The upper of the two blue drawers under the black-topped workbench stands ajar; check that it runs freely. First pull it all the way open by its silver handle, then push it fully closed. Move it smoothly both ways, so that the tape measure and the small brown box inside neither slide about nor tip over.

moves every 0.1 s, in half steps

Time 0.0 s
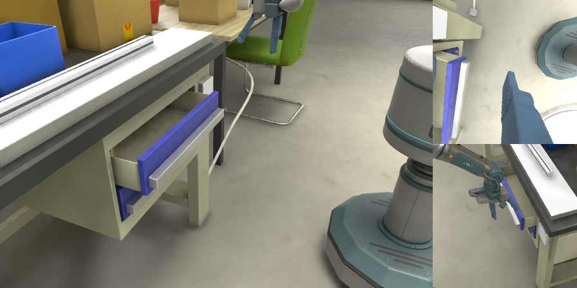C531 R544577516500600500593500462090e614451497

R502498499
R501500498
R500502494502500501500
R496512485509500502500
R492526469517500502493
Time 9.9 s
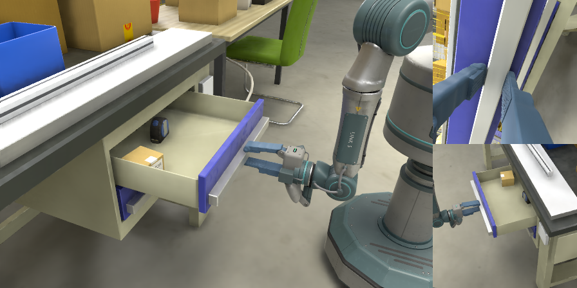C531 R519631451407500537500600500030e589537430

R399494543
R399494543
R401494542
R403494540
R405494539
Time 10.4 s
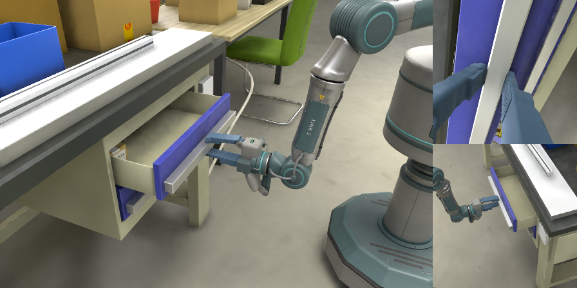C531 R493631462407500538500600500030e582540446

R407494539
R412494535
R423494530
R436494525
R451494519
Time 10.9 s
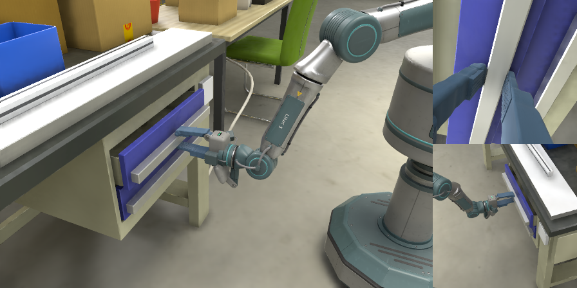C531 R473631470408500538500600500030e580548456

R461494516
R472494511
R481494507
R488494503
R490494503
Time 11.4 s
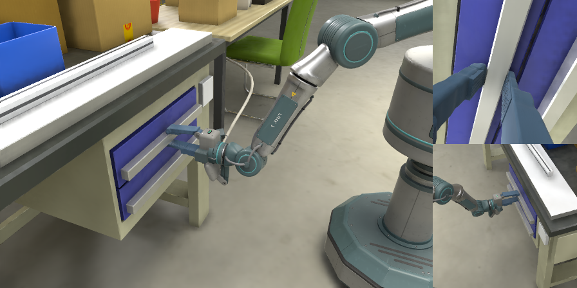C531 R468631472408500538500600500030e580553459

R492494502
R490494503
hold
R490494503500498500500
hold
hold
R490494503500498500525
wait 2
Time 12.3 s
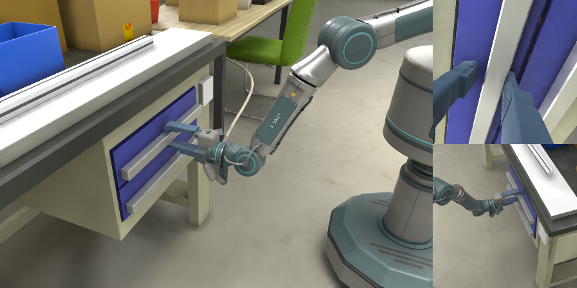C531 R466631472407500538500600500053e580554460

hold
R504496501
R506500500
R519502495
R536504489
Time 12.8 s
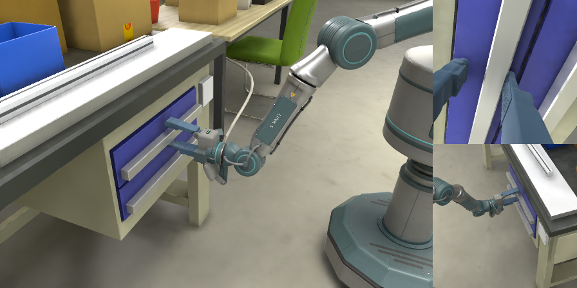C531 R467632472407500537500600500055e580553459

R554502478
R571502471
R581500469
R581496469
R572494473
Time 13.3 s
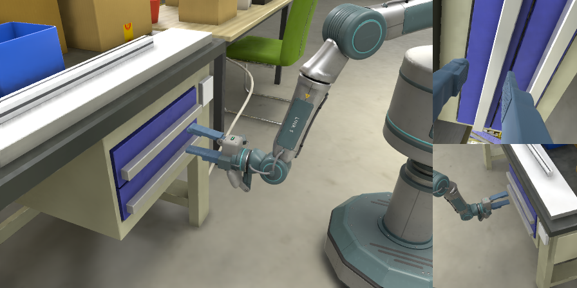C531 R485632465407500537500600500055e580545452

R557494479
R538498486
R521498493
R510498497
hold
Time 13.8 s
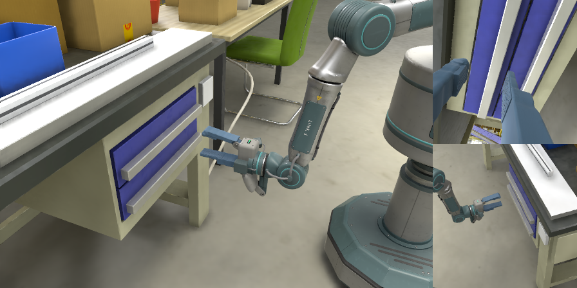C531 R494632462407500537500600500055e582542447

hold
hold
hold
hold
hold
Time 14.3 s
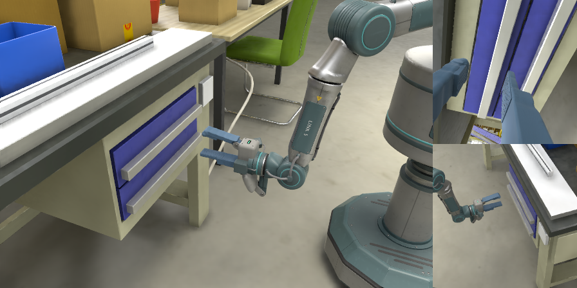C531 R494632461407500537500600500055e582542447

hold
hold
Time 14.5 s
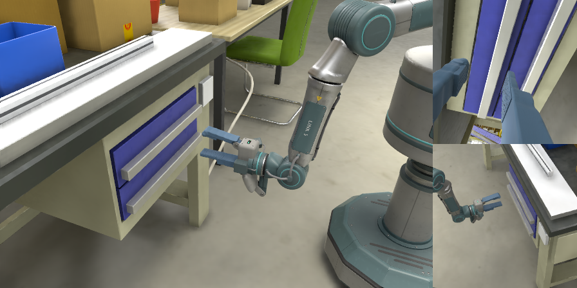C531 R494632461407500537500600500055e582542447

hold
hold
hold
hold
hold
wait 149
done
